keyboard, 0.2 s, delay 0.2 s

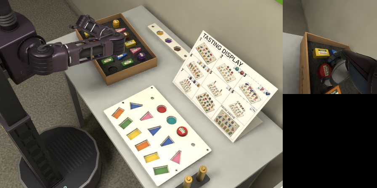R -259 1071 1245, 1 100 0, 29 0 96, 47, tips 13 11 104, 20 71 105, 5 70 105, -8 34 55, -18 33 49. Base. Camera 1119, 0 78 62, 100 0 0

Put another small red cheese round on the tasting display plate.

> z2 thumb 0 5 0 index 0 -5 0 middle 0 -5 0
